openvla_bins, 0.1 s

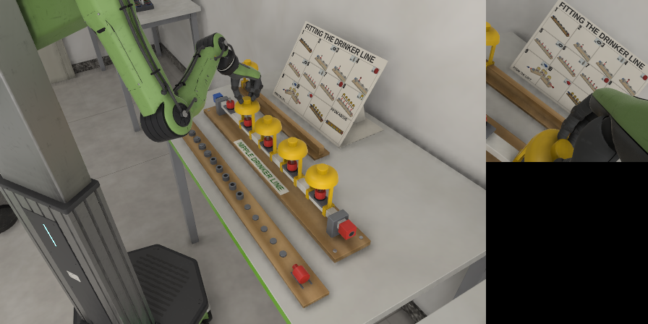R 11 -199 1203, 6 77 64, 85 -37 36, 22, tips 15 28 124, 24 64 125, 7 65 125, -10 43 56. Base. Camera 786, -7 -77 -63

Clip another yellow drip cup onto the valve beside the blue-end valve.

128 128 128 128 128 128 72 128 127 128 128 129 128 128 129 128 128 128 128 128 128 128
